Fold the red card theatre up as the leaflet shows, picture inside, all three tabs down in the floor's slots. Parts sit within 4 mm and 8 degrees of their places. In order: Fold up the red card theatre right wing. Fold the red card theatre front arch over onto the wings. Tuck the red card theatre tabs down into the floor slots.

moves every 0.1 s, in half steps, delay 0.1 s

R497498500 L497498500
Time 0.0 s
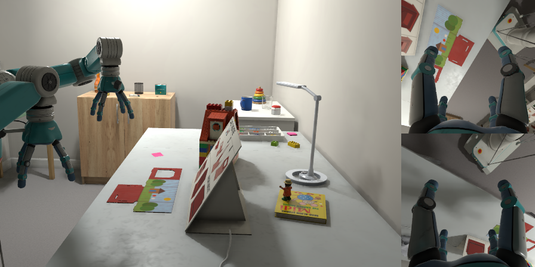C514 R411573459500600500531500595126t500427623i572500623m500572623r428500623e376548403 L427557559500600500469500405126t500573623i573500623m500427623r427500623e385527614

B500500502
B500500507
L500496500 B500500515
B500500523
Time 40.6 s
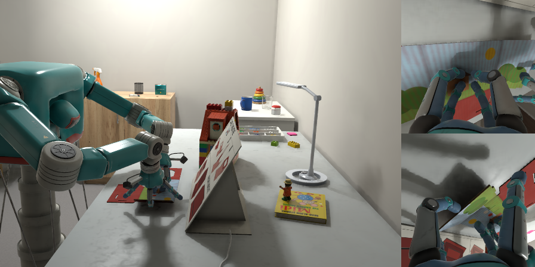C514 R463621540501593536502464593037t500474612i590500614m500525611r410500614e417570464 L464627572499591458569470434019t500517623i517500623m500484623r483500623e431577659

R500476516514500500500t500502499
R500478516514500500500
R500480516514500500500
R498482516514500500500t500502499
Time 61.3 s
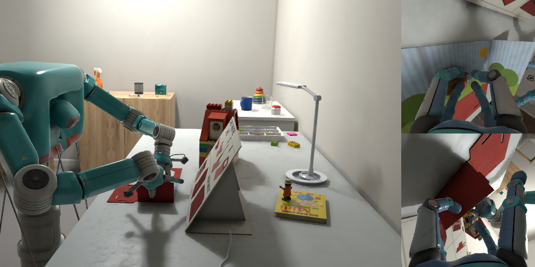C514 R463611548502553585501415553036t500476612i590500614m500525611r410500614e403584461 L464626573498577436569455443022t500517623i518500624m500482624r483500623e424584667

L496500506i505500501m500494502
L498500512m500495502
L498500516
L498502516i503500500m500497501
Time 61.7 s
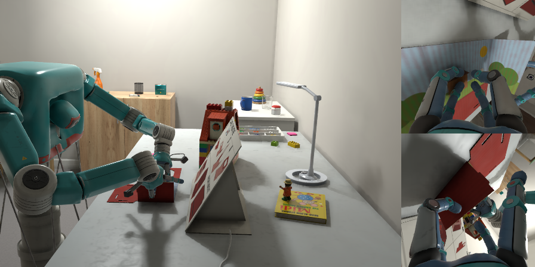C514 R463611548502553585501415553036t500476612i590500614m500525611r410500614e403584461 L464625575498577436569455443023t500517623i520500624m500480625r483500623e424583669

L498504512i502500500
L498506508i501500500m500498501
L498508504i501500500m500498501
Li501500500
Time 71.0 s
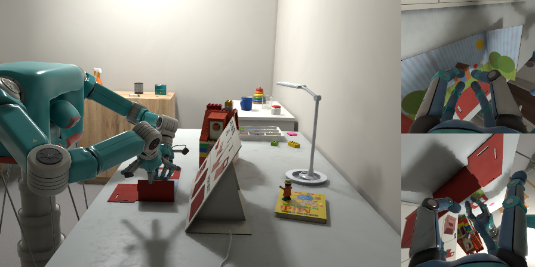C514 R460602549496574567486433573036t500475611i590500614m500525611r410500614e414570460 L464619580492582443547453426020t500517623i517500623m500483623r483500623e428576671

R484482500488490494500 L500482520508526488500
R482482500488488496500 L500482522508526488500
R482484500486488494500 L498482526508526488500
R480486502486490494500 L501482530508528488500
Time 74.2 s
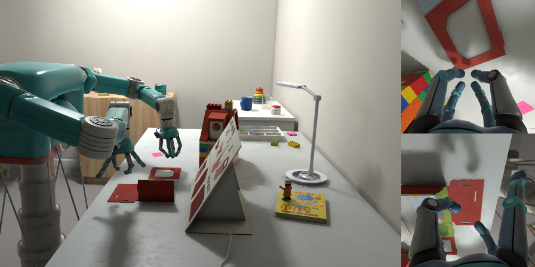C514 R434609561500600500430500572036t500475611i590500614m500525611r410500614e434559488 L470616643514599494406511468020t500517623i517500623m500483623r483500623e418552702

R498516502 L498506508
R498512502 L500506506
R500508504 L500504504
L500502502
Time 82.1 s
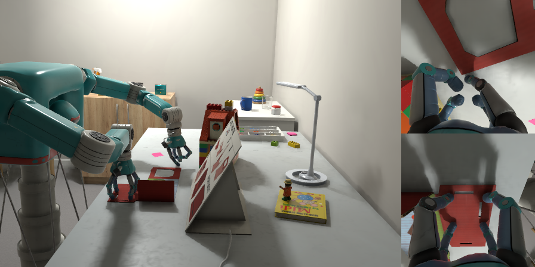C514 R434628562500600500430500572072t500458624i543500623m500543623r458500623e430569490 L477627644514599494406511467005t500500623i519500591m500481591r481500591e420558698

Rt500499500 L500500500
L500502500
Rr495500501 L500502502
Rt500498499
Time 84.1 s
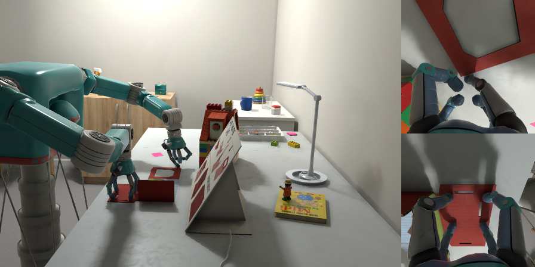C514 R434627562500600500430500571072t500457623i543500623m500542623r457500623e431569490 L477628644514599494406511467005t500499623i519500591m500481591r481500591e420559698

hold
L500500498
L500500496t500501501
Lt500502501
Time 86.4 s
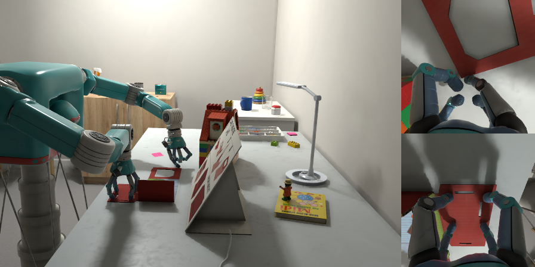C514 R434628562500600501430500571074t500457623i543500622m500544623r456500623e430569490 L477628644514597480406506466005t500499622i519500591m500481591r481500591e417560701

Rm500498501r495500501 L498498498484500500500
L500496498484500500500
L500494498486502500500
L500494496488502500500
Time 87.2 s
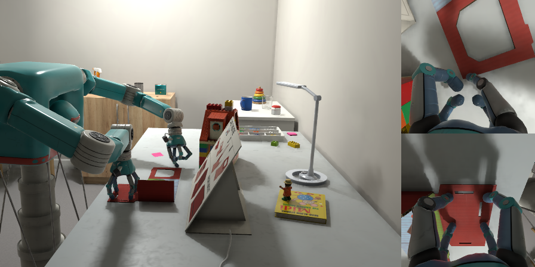C514 R434628562500600501430499571073t500457623i543500623m500544623r456500623e430569490 L477626643513593465406500466010t500504625i519500591m500481591r481500591e413561704

Rr497500500 L500484494t500496498
Rm500497500r497500501 L500482494
Rm500496500 L500482494
Rr498500501 L500482494
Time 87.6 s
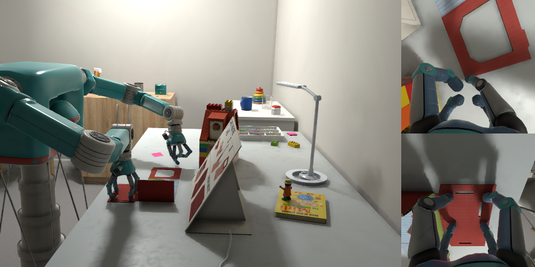C514 R434627562500600501430499571073t500457623i543500623m500544624r456500623e430569490 L477623642513592464406500466006t500500623i519500591m500481591r481500591e413559704

L500480492
L500478490502500500500
L500478490504500500500
Rr499500500 L500480490504500500500
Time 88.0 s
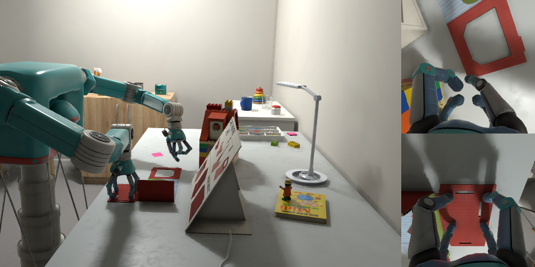C514 R434627562500600500430500571073t500457623i543500623m500543624r456500624e430569490 L477619640513593465406501466006t500500623i519500591m500481591r481500591e415557704

Rm500496499 L500484490504500500500
L500486492
Ri498500500m500496499 L500490494
Rm500499500 L500494496
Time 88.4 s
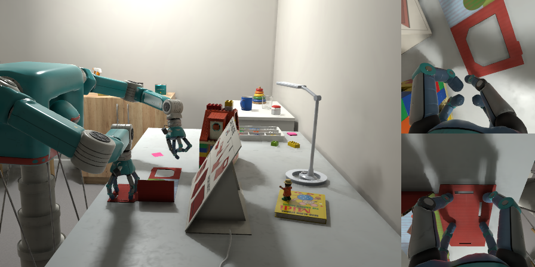C514 R434628562500600500430500571070t500457623i543500623m500540623r456500623e431569490 L477616638513594467406501466006t500500623i519500591m500481591r481500591e416556703

Rm500502500r500500501
Ri498500501
Rm500503501r501500501
Rm500503501 L500498502500498502500
Rm500503501 L492498508492490508500
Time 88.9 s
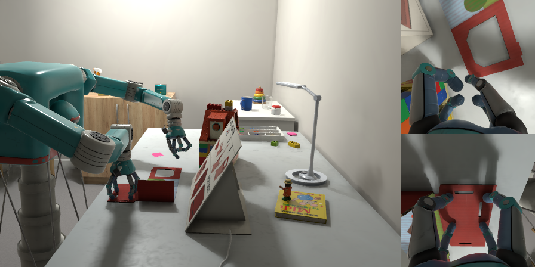C514 R434628562500600500430500571071t500457623i543500623m500541623r456500623e430569490 L477616638513594467406501466006t500500623i519500591m500481591r481500591e416556703

L482498516484482514500
Rm500504501r501500501 L476500522482478518500
Rr502500501 L476498520482478518500
Rm500505501 L476498520480480520500
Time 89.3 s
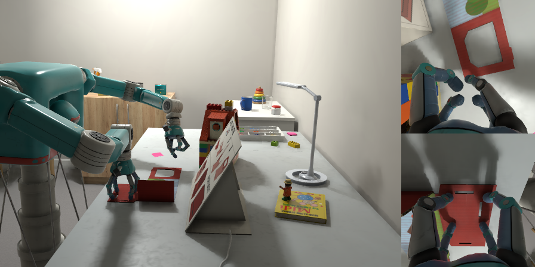C514 R434628562500600501430500571071t500457623i543500623m500541623r456500623e430569490 L473616641508591459412487454006t500500623i519500591m500481591r481500591e411556707

L478498518480476520500
L488500512486460526500
Ri497500501r502500500 L496498504495444534500
Rm500505500 L498498500497428542500
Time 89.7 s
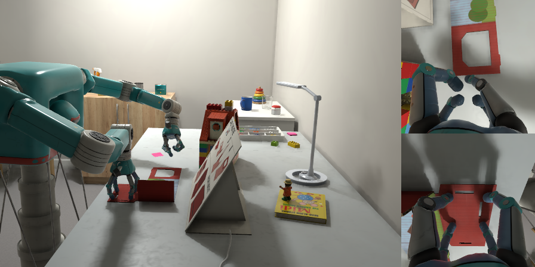C514 R434628562500600501430500571071t500457623i543500623m500541623r456500623e430569490 L469616644503586450431466436006t500500623i519500591m500481591r481500591e407556710

Rm500506500 L498498500497418546500
Rr503500500 L500498500495412550500
Ri496500501 L500498500495406554500
Ri496500502 L500498500495406554500
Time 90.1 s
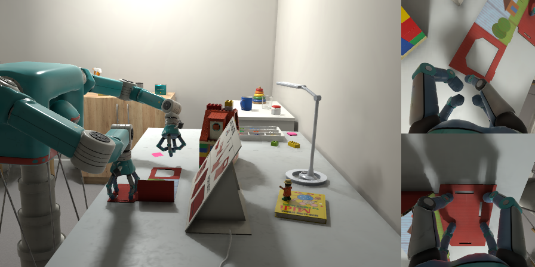C514 R434628562500600501430500571074t500457623i543500623m500544623r456500623e430569490 L469616644504586450496450414006t500500623i519500591m500481591r481500591e408555710

L500498500495406554500
Rm500502501 L500498500495406554500
Rr504500500 L500498500497406554500
Rm500499500 L500498498497408554500
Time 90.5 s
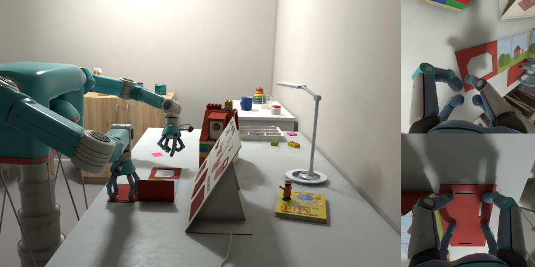C514 R434628562500600500430500571076t500457623i543500623m500546623r456500623e431569490 L469616644504586450563459434006t500500623i519500591m500481591r481500591e408554710

Rm500499500 L500498498495406554500e506484500
Ri496500501m500498500 L498498500495404554500
L500496502495406554500
Rm500497500 L500498500495406554500
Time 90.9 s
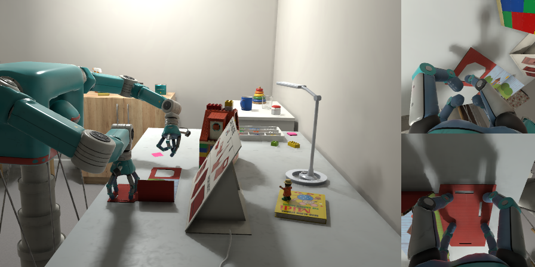C514 R434627562500600500430500571076t500457623i543500623m500546623r457500623e431569490 L469616644504587450600498505006t500500623i519500591m500481591r481500591e409550710

Rm500496500 L500498500495408554500
L500498498495418548500
Rm500496500 L500500500497430540500
Rm500496500r504500500 L502504502499454528500
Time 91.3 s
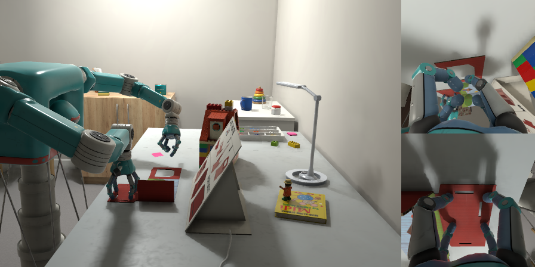C514 R434627562500600500430500571074t500457623i543500623m500545623r457500623e431569490 L469616644504586450571533563006t500500623i519500591m500481591r481500591e410549710

Rm500496500 L506506502498476516500
Ri496500500m500496500 L510510500496482512500
L512512502496482514500
Rm500496500r504500501 L512516504496480516500
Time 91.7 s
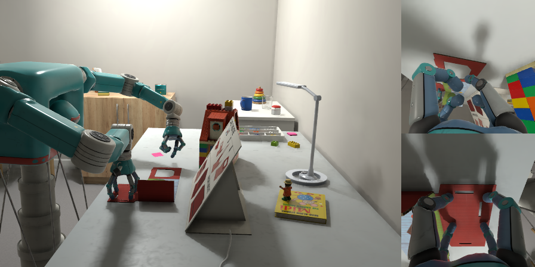C514 R434628562500600500430500571073t500457623i543500623m500543623r457500623e431569490 L470618644503586449551543575006t500500623i519500591m500481591r481500591e411551709

L512516504496478516500
L512518506496476516500
L512516506496476516500
L512516504496478516500
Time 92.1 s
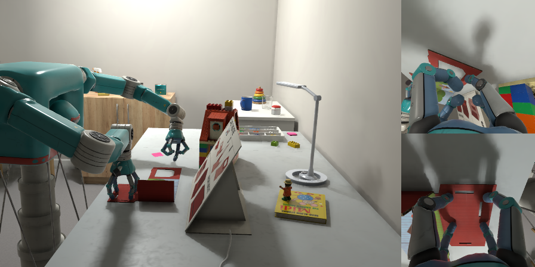C514 R434628562500600501430500571072t500457623i543500623m500542623r457500623e430569490 L473622645501585447531550581006t500500623i519500591m500481591r481500591e413553707

Ri495500501 L512516504494478518500
L512516504496478516500
L512514502496480514500
L510510502496484512500
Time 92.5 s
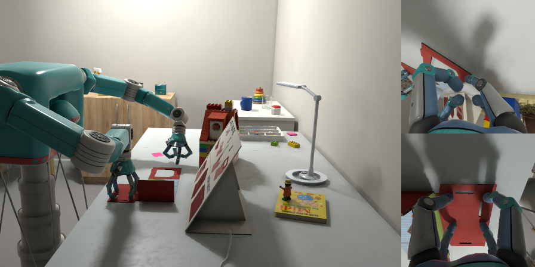C514 R434628562500600501430500571072t500457623i543500623m500542623r457500623e430569490 L476626646499583444511555582006t500500623i519500591m500481591r481500591e415556704

Rr504500500 L506508502498486510500
Rm500498500 L504504502
hold
Ri494500501m500499500 L500498500500500500500
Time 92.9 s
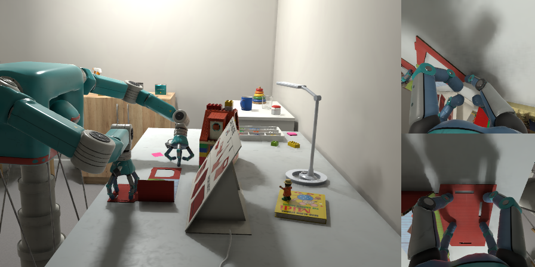C514 R434628562500600501430500571071t500457623i543500623m500542623r457500623e430569490 L477627646499582443501557582006t500500623i519500591m500481591r481500591e415557703

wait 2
L500500500
hold
Rm500500501r503500500 L500500500
L498500500
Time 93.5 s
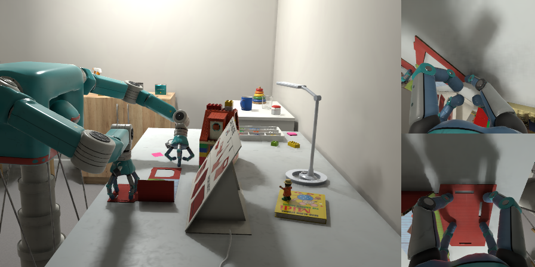C514 R434628562500600500430500571071t500457623i543500623m500542623r457500623e430569490 L477628646499582443501557582006t500500623i519500591m500481591r481500591e416557703

L498502498
hold
Rm500501500 L500500500
L500500500
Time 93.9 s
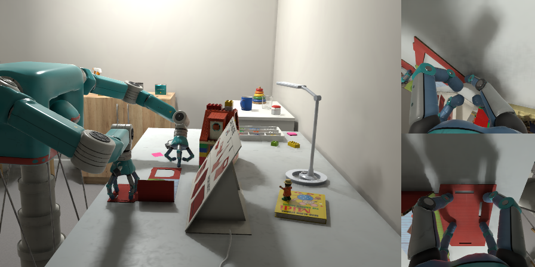C514 R434627562500600501430500571071t500457623i543500623m500542623r457500623e430569490 L477628646499582443501557582006t500500623i519500591m500481591r481500591e415558703

Ri493500500 L500502500
hold
Rm500502500 L500500500
L500502500
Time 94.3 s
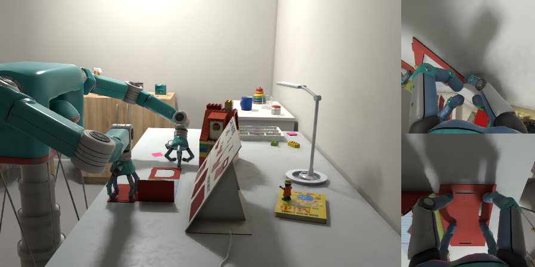C514 R434628562500600500430500571071t500457623i543500623m500542623r457500623e430569490 L477629646499582443501557582005t500500623i519500591m500481591r481500591e416558703

hold
L500502498
hold
Rm500502500 L500498500
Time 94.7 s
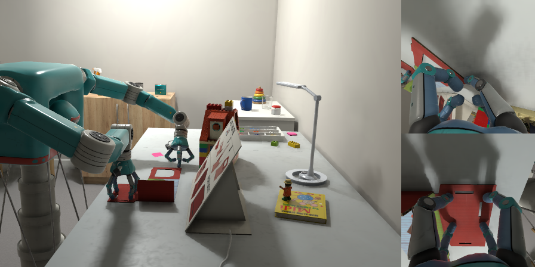C514 R434628562500600500430500571072t500457623i543500623m500542623r457500623e430569490 L477629646499582443501557582004t500499622i519500591m500481591r481500591e416558703

hold
Lt500503502
Rm500503501
hold
Ri493500501r504500500
Lt500503501
L498500500
L498500498
Lt500503502
L500500496
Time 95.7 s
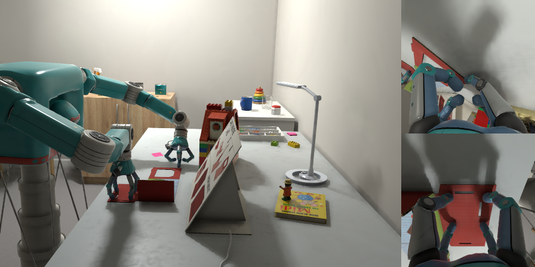C514 R434628562500600500430500571072t500457623i543500623m500542623r457500623e430569490 L477629646499582443501557582005t500499623i519500591m500481591r481500591e416558703

Lt500504502
L500500496
L500500496t500504502
hold
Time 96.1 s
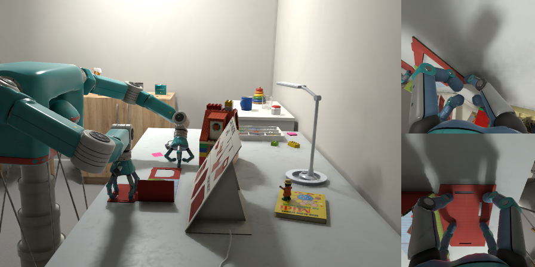C514 R434628562500600500430500571072t500457623i543500623m500542623r457500623e430569490 L477629646499582443501557582005t500500623i519500591m500481591r481500591e416558703

L500500496
Rm500503500 L500500496
L500500494
hold
L500500496
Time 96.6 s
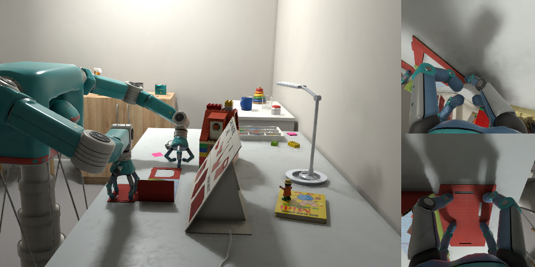C514 R434628562500600500430500571073t500457623i543500623m500543623r457500623e430569490 L477629645499582443501557582006t500500623i519500591m500481591r481500591e416558702

L500500496
hold
L500502496
L500502496
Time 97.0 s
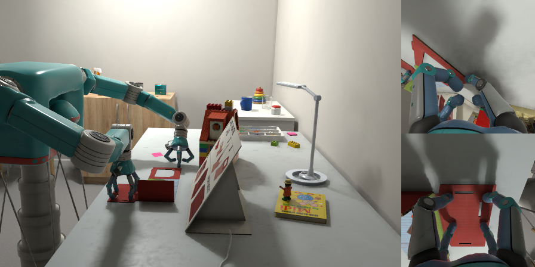C514 R434628562500600500430500571073t500457623i543500623m500543623r457500623e430569490 L477629645499582443501557582006t500500623i519500591m500481591r481500591e416558702

L500500496
L500500494
hold
L500500496t500504502
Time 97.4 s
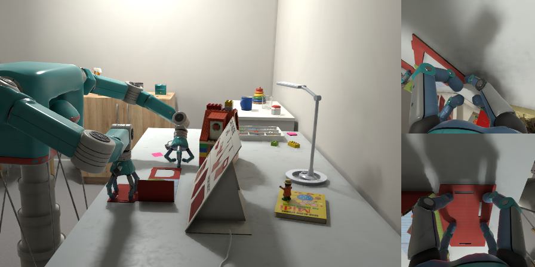C514 R434628562500600500430500571073t500457623i543500623m500543623r457500623e431569490 L477629644499582443501557582005t500500623i519500591m500481591r481500591e416558702

L500500500
Rm500501501r504500501
hold
L500500500
hold
Ri493500500 Lt500503502
hold
Rr504500500 L500502498496500500500
hold
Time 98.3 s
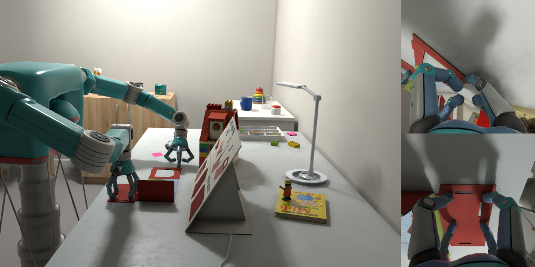C514 R434627562500600501430500571073t500457623i543500623m500543623r457500624e430569490 L477629644499582443501557582006t500500623i519500591m500481591r481500591e416559702

Rm500501500 L502502496496500500500
L502500496494500500500
Rm500501500 L502500496494500500500
Rm500500501 L502502494496500500500
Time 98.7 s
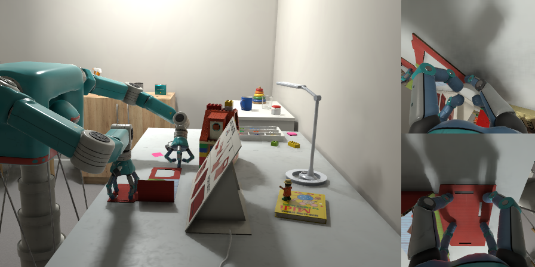C514 R434627562500600501430500571073t500457623i543500623m500543623r457500623e430569490 L477629644499580440501560580006t500500623i519500591m500481591r481500591e416559702

Rm500500501r504500500
Rm500499500
hold
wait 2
L502500496496500500500
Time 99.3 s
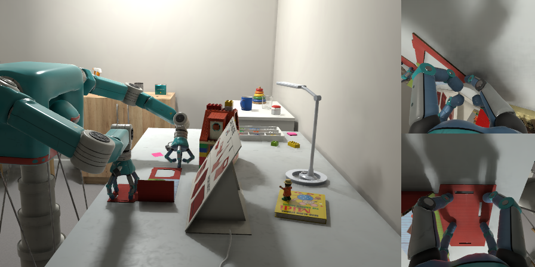C514 R434628562500600500430500571073t500457623i543500623m500543623r458500623e430569490 L477629644499579439501561579006t500500623i519500591m500481591r481500591e416560702

L502500494494500500500
L502500494492500500500
L502498494492500500500t500503501
L502498494492500500500
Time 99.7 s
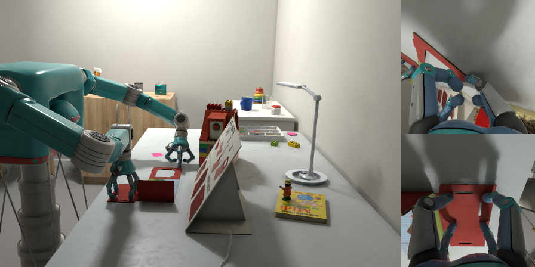C514 R434628562500600500430500572073t500457623i543500623m500543623r458500623e430569490 L478628644499576435501565576007t500501624i519500591m500481591r481500591e415561702

L502496494492500500500
L502496496492500500500t500501500
Ri493500500 L500494496492500500500
L500494496492500500500t500499500
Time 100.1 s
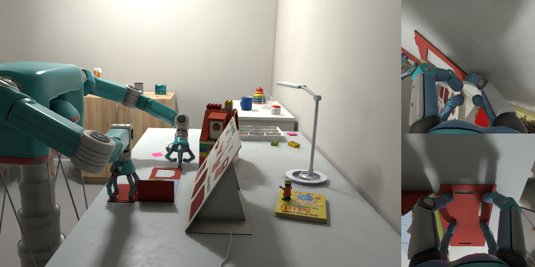C514 R434628562500600500430500572073t500457623i543500623m500543623r458500623e430569490 L478628643499573431501569573010t500504625i519500591m500481591r481500591e415563702

Rm500499500r503500500 L500492496490500500500
L500490496492500500500
L500490496494500500500t500496498
Lt500494497
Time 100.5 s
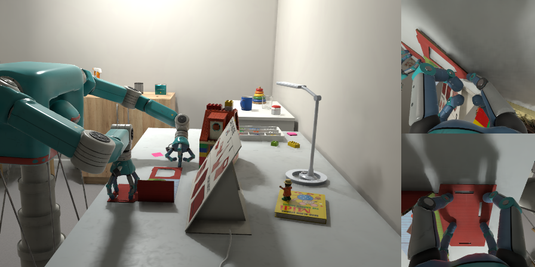C514 R434628562500600500430500572073t500457623i543500623m500543623r458500623e430569490 L478626643499569428500572569011t500505626i519500591m500481591r481500591e414564702

L500496496t500493497
Lt500493496
Rm500498500r502500500 Lt500494496
Lt500494497
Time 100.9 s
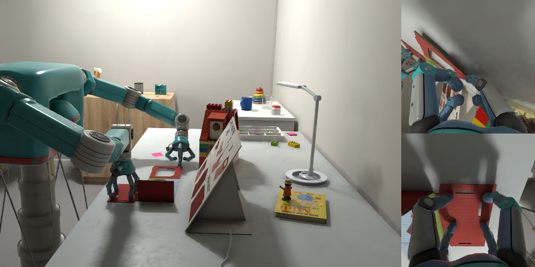C514 R434628562500600500430500572073t500457623i543500623m500543623r458500623e430569490 L478626644499569428500572569007t500501624i519500591m500481591r481500591e414564702

hold
Rm500498501
Lt500497498
hold
Rr501500501 L498494492496500500500t500498498
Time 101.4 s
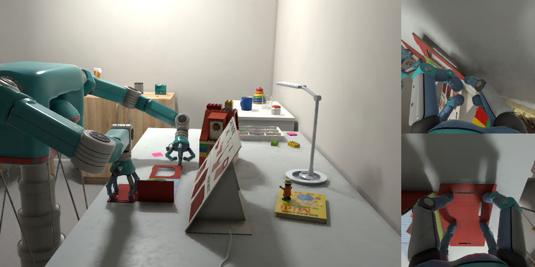C514 R434628562500600501430499571072t500457623i543500623m500543623r458500623e430569490 L478626644499569428500572569004t500498622i519500591m500481591r481500591e414564702

Ri493500501 L498490494494500500500
L498488494492502500500t500499499
Rr500500501 L498486494492502500500
L500484494490500500500
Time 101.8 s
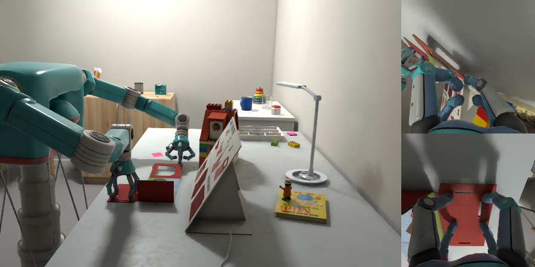C514 R434628562500600501430499572072t500457623i542500623m500542623r459500623e430569490 L478625643499566425501575566004t500498622i519500591m500481591r481500591e413564702

Rr499500501 L500480494490500500500
Ri494500501 L500474492488500500500t500500501
Rm500499500 L500470490486500500500
L500470488484500500500t500501501
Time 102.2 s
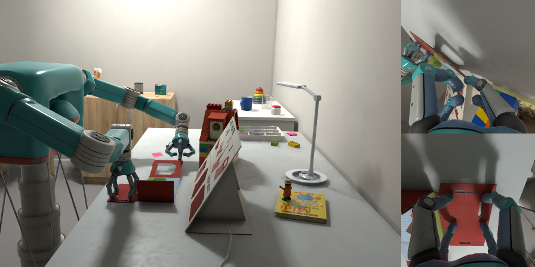C514 R434627562500600501430500572072t500457623i542500623m500542623r459500623e430569490 L478619643499559419500581559004t500499623i519500591m500481591r481500591e412564703

Rr498500500 L500470488486500500500
L498474488488502500500
Ri495500500 L498478488488502500500
Rm500500501 Lt500501501
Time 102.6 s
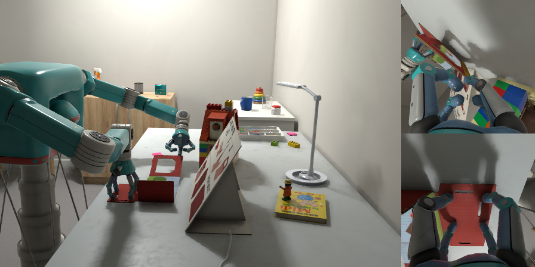C514 R434628562500600500430500572072t500457623i542500623m500542623r458500623e430569490 L478614641499551414500586551004t500499622i519500591m500481591r481500591e412565703

hold
Ri496500501r497500501 Lt500502501
hold
Lt500503501
Rm500501500
Ri497500501
Rr496500501
